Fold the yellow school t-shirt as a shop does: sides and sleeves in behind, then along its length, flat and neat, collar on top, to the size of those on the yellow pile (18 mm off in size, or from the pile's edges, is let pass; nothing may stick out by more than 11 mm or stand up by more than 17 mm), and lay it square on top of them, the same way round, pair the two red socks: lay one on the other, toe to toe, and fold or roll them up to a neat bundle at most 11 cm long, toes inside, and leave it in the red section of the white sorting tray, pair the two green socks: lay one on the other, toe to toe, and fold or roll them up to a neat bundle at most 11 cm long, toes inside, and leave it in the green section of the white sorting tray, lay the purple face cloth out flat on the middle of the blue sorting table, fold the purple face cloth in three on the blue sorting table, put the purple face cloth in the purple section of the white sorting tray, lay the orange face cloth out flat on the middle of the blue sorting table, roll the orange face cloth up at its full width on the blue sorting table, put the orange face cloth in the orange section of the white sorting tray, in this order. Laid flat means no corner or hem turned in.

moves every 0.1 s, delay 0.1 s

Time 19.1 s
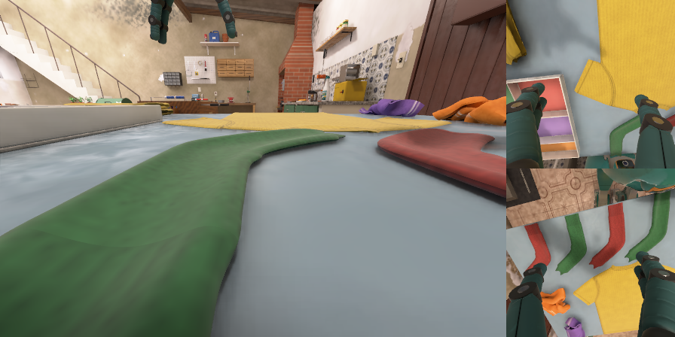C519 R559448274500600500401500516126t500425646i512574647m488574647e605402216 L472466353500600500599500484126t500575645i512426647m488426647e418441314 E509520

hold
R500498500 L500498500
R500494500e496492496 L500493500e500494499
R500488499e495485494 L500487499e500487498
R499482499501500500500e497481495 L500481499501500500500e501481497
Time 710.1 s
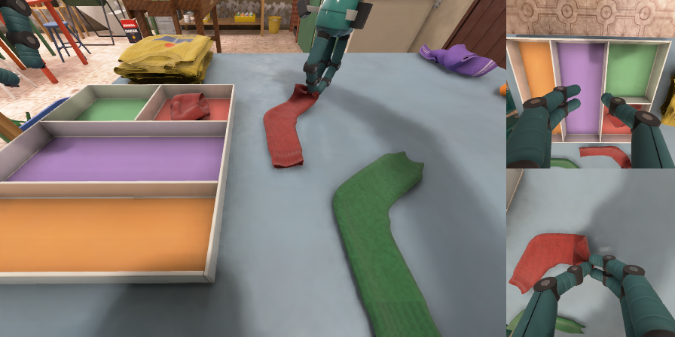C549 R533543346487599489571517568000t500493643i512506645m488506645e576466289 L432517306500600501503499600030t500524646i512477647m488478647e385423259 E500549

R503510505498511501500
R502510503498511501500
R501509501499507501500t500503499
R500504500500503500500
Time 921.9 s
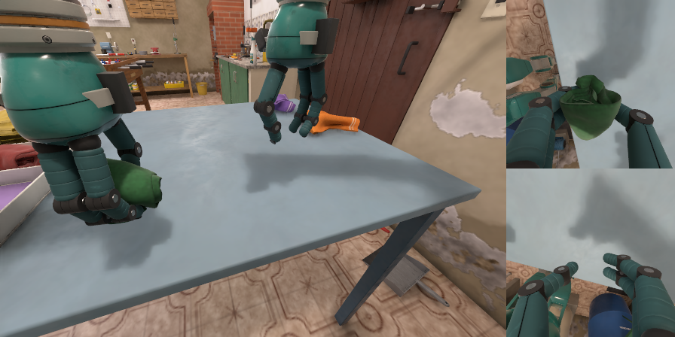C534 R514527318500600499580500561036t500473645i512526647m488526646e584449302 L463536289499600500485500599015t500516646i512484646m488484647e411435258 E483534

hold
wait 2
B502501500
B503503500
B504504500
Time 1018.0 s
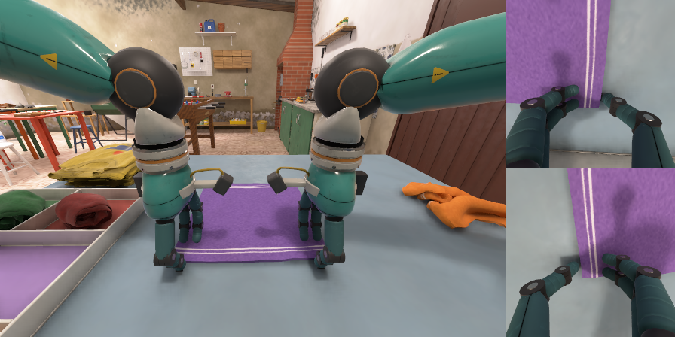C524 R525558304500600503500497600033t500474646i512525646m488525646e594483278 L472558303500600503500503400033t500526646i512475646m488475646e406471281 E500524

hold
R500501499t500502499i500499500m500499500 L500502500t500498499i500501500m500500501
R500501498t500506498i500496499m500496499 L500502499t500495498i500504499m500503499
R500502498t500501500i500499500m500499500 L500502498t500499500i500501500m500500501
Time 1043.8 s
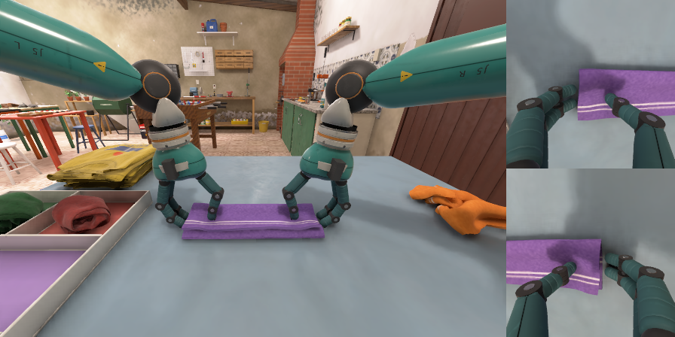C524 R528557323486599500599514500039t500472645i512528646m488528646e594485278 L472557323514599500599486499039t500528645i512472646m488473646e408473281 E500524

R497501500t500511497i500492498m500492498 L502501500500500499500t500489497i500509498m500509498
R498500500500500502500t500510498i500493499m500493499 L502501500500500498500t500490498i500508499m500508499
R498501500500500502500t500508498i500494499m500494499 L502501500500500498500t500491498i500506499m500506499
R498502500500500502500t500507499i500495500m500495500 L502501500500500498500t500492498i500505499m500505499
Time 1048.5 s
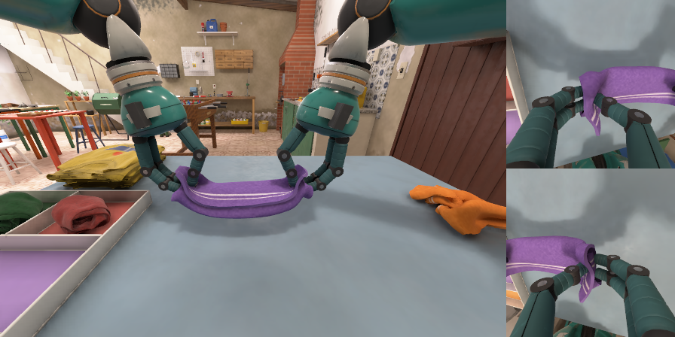C524 R520536318474597500597526499006t500489643i512512646m488512645e598477277 L471535318526596499596474499005t500511644i512489645m488489645e397464275 E500524

B499503500
B498507500
L498500500 B497510500
B496513500
B495517500
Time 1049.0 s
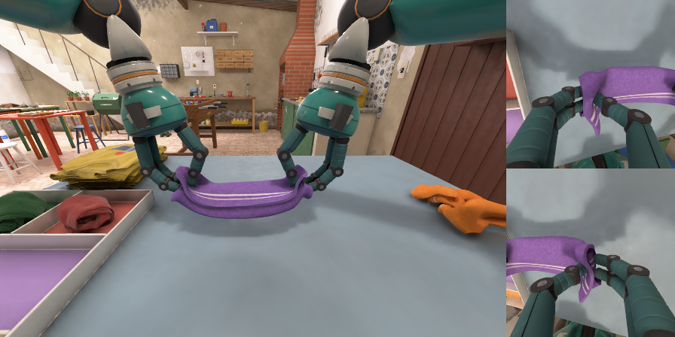C524 R520536318474597500597526499006t500489643i512512646m488512645e598477277 L471535318526597499597474499005t500511644i512489645m488489645e397464275 E500524

B494520500
B493523500
B492525500
B492528500
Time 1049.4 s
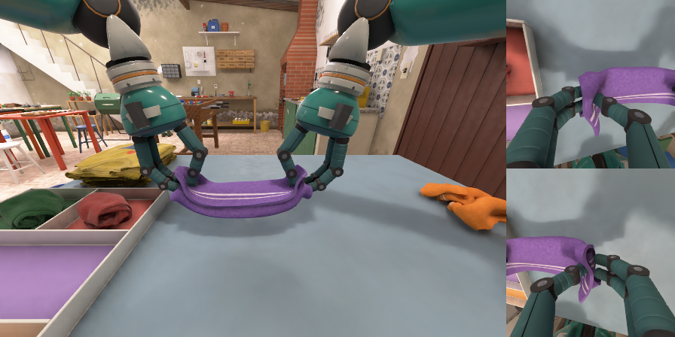C524 R520536318474597500597526499006t500489643i512512646m488512645e596477276 L471535318526596499596474499005t500511644i512489645m488489645e395464275 E500524

B491530500
B490532500
B490534500
B490536500
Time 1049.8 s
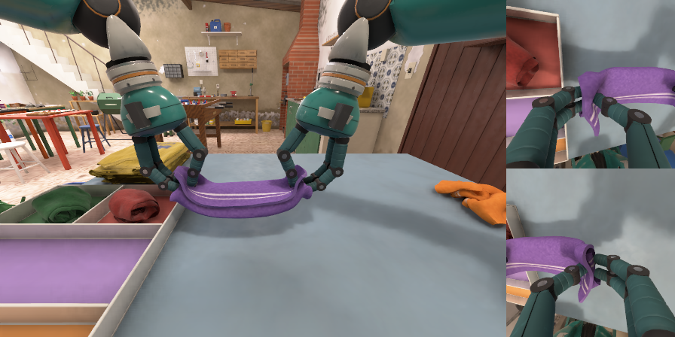C524 R520536318474597500597526499006t500489643i512512646m488512645e596477276 L471535318526596499596474499005t500511644i512489645m488489645e395464275 E500524

B489537500
B488538500
B488539500
B488540500
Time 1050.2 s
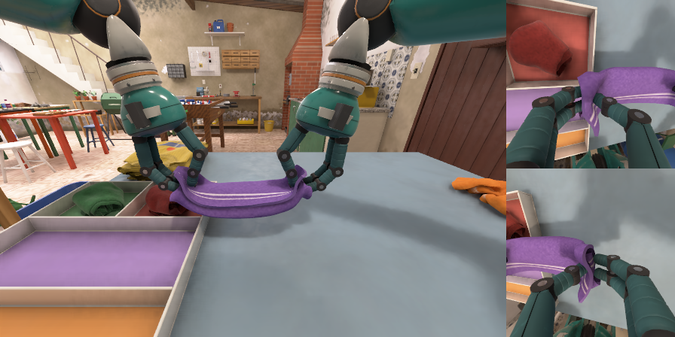C524 R520536318474597500597526499006t500489643i512512646m488512645e595477276 L471535318526596499596474499005t500511644i512489645m488489645e394464274 E500524

L500500500 B488540500
B488539500
B489538500
B489538500
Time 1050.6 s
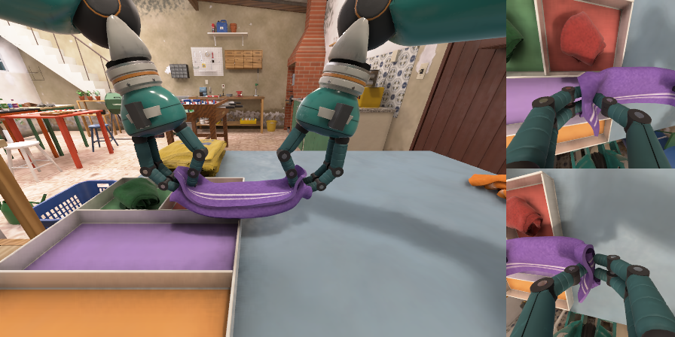C524 R520536318474597500597526499006t500489643i512512646m488512645e596477276 L471535318526596499596474499005t500511644i512489645m488489645e395464275 E500524

B489537500
B489536500
B490535500
B490533500
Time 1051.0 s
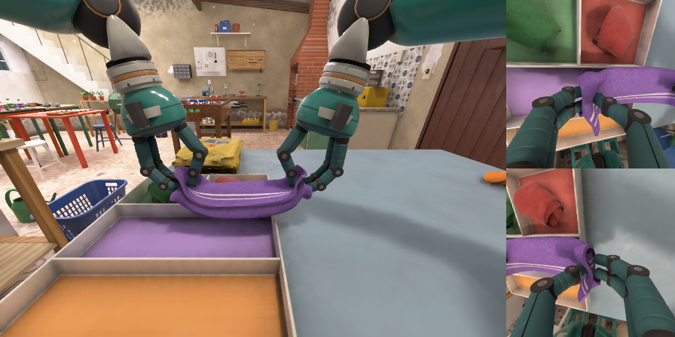C524 R520536318474597500597526499006t500489643i512512646m488512645e596477276 L471535318526596499596474499005t500511644i512489645m488489645e395464275 E500524

B491530500
B492528500
B492525500
B493522500
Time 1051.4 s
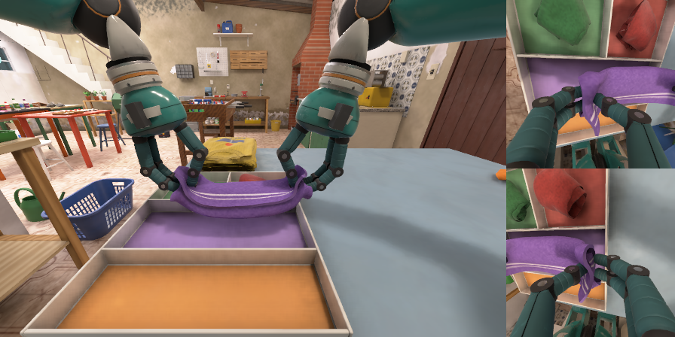C524 R520536318474597500597526499006t500489643i512512646m488512645e596477276 L471535318526596499596474499005t500511644i512489645m488489645e396464275 E500524

B494519500
B495517500
B496514500
B497510500
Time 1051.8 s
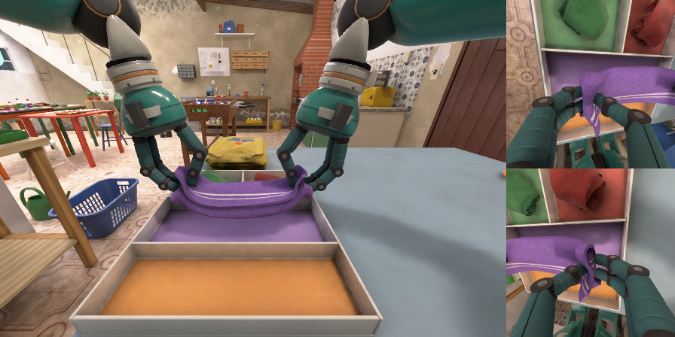C524 R520536318474597500597526499006t500489643i512512646m488512645e597477277 L471535318526596499596474499005t500511644i512489645m488489645e396464275 E500524

B498506500
B499503500
hold
hold
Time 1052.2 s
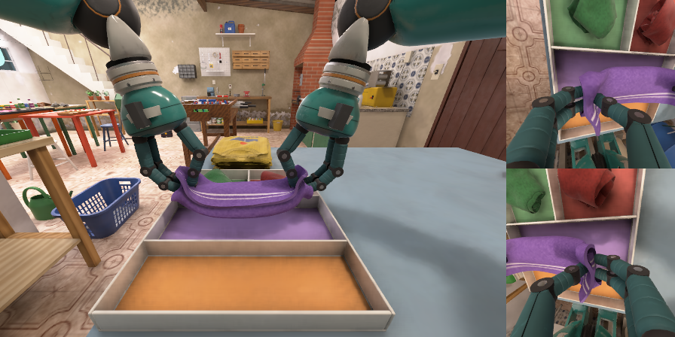C524 R520536318474597500597526499006t500489643i512512646m488512645e598477277 L471535318526596499596474499005t500511644i512489645m488489645e397464275 E500524

hold
R500501500 L500501500
R501503500500500499500 L501504500500500501500
R502505499500500498500 L501506500500500502500
R502506499500500498500 L501506500500500502500
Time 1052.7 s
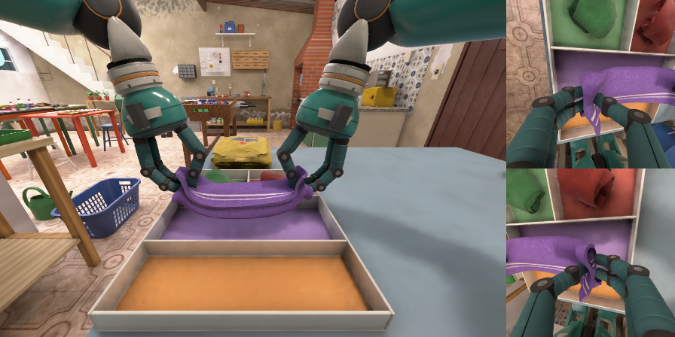C524 R521537318475597500597525499006t500489643i512512646m488512645e597477277 L471536318525597499597475499005t500511644i512489645m488489645e398464276 E500524

R502505500 L501505500500500502500
R503505500500500498500 L501505500500500502500
R503505500 L501505501
R502505500500500498500 L500506501501500502500
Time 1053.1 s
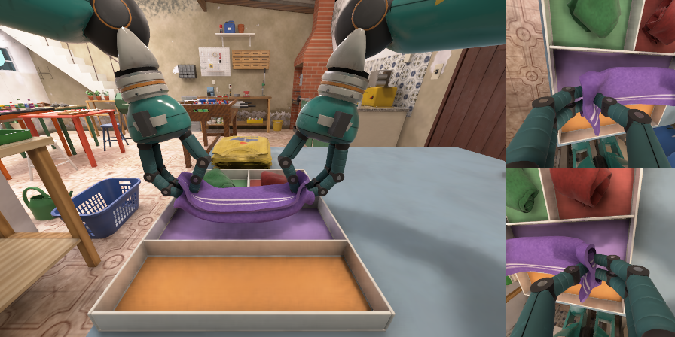C524 R522539318477597500597523499006t500489644i512512646m488511645e597478277 L472539318523597499597477499005t500511644i512489645m488489645e399465277 E500524

R501505500i500494498 L500507501
R501505500500500498500 L500506500500499502500
R501505499500500498500i500494498 L500506500500499503500
R500505500501500498500 L500506500500500503500
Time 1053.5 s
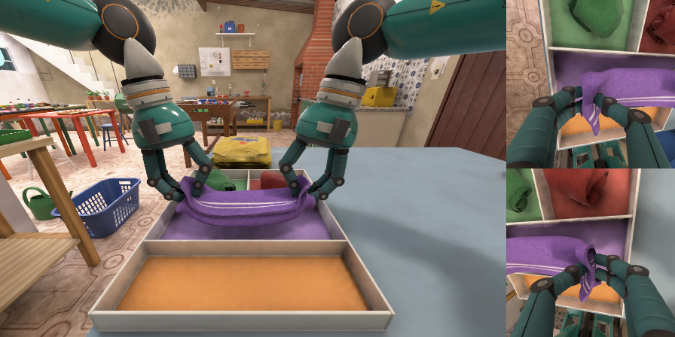C524 R522541318480598500598520499005t500489644i512512646m488511645e596478277 L472542318520598500598480500005t500511644i512489645m488489645e401466278 E500524

R500505500501500497500t500507497m500494498 L499506501500500502500i500505498
R500505500500500497500 L498506500500500502500
R500505500500500497500 L499506500500500503500
R501506500 L500506500500500503500
